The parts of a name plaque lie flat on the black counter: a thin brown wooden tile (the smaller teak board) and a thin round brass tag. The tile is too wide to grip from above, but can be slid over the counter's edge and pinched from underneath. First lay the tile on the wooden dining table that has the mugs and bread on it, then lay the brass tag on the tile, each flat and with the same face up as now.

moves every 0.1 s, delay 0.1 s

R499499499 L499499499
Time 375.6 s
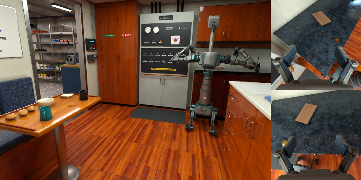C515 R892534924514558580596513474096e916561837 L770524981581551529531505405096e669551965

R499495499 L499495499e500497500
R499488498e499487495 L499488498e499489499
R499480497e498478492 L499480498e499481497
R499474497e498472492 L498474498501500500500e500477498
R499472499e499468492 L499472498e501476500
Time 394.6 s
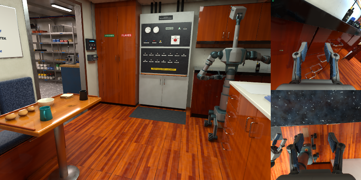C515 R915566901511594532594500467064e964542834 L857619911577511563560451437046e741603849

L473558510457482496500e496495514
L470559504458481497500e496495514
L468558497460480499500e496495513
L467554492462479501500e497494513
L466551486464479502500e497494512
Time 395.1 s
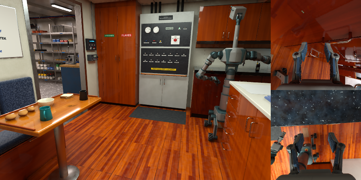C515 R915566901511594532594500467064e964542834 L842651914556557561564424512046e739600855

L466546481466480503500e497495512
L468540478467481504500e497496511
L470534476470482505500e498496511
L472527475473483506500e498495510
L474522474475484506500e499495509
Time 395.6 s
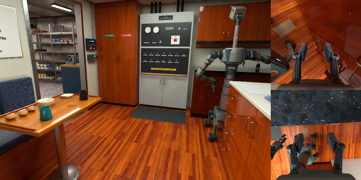C515 R915566901511594532594500467064e964542834 L825675903533589533551454573046e737598859

L477516476478485505500e499496508
L480512478481487505500e499497507
L483508480483490505500e499498506
L487505483486492504500e500498505
L490503487490493503500e501498504
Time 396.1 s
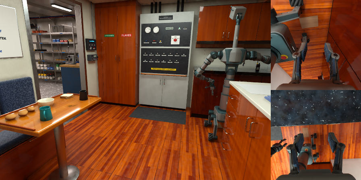C515 R914566901511594532594500467064e964542834 L814683891520598504532490594046e735596862

L493502491493495503500e501499503
L496500494495497502500
L498499497
hold
hold
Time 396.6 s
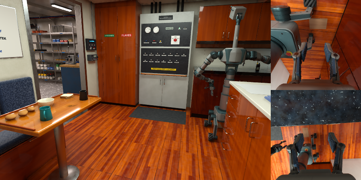C515 R914566901511594532594500467064e964542834 L811684888516599495526500597046e735596862

R496505491499507502466e502498497 L503503502500500500485
R493513482498514505500e503498493 L506508504
R492516478497517506500e503501492 L507510505
R493516478496518506500 L506509506
R492516480496518506500 L506509506
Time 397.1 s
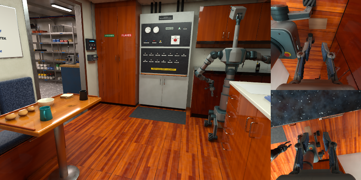C515 R912572894511596527586505449030e966543831 L813688890516599495526501597031e740597863

R492517481497517506500 L506511506
R492518482497517506500 L508512507
R492519484497517506500 L509513508
R492522485497517506500 L509513508501501499500
R491526486497516506500 L509513507
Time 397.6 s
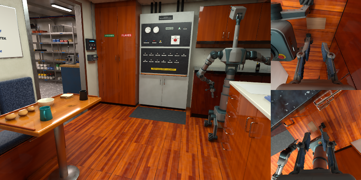C515 R908582885507598518564510423030e966548827 L818695894517599495526500597031e749600865

R490533488497516506500 L507512506
R489539490497517506500 L506509506
R488543493497517506500 L506508506
R488544495497517506500 L505507505
R488545496497517506500 L505507504
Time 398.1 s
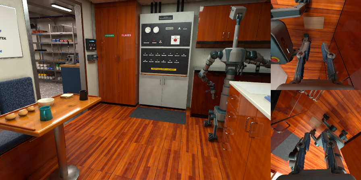C515 R903604880500599511535510407030e963559823 L822701897517598495527500596031e757602867

R487545496497517506500 L504506504
R488545496497517506500 L503503502
R488545497498517506500
R487546499498515505500
R487547500498512504500
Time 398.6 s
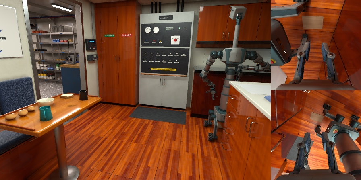C515 R897630878492600506502506400030e957572819 L824704899517598496527500596031e760602867

R487549501499508503500
R486550502500506502500
R485550503500505502500
R485550504500505502500e479522505
R486551505501504501500e477521507
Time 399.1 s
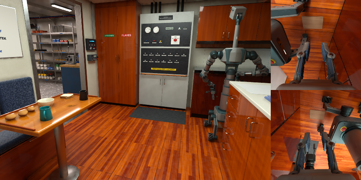C515 R890658880487599504488502401030e946585819 L823704899517598496527500596031e760602867

R487550506501504501500
R486550505500505502500
R486550505500505502500e472518512
R486550505500504501500e470516514
R487548505500504501500e466516513
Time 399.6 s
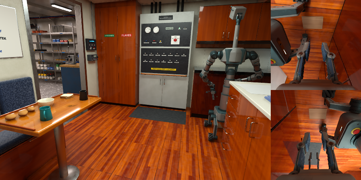C515 R882687882484599504479500402030e931595824 L823704899517598496526500596031e760602867

R488540504501504501500e468514511
R491530504501503501500e474510509
R495516503
hold
hold
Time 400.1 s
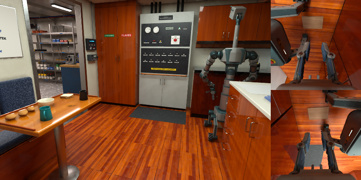C515 R878704884483598504474500403030e919600828 L823704899517598496527500596031e760602867

hold
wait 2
R501498500
hold
L501499499
R500499500
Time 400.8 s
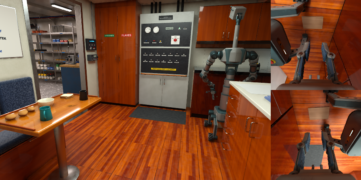C515 R878704884483598505474500403030e920600828 L823704899517598496526500596031e760602867

hold
hold
R500499499 L499499500
R500502499e498505498 L499502499e501503501
R500506499e497511497 L500506499e501508500
R499510498e497515497 L500510499e500513499
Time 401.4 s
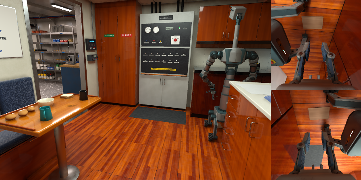C515 R878705884483598504474500403030e919602827 L823705898517598496527500596031e760604867

R499513499e498518497 L500513499e500516499
R499517499e498521497 L499517498e500520500
R500520499e497524498 L499520498e501522500
R500523499e495524499 L500523499499500500500e503523500
R500524499e494525500 L501524499e505523500
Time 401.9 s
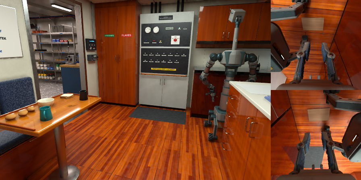C515 R878715883483598504474500403030e918614826 L823715898517598495527500596031e760615866

R500522499e497524499 L500521499e501522501
R500520499500500500500e499523499 L499520499e499522501
R500519499e499523499 L499520499e499522501
R500519499e499523499 L500520499e500522500
R499518498e500522499 L500518499e498522501
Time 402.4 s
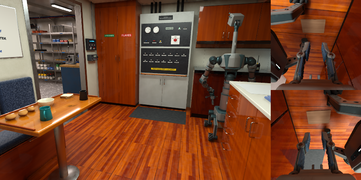C515 R878727883483598504475499403030e917626824 L823728897517598494527501596031e760627867

R500519499e500523500 L500519499e499522501
R500521499500501500500e499523500 L499520499e500522501
R499520499e499523500 L500519499e499522501
R500518499500500500500e500523499 L500518499e498522501
R500519499e500523499 L500520499e499522501
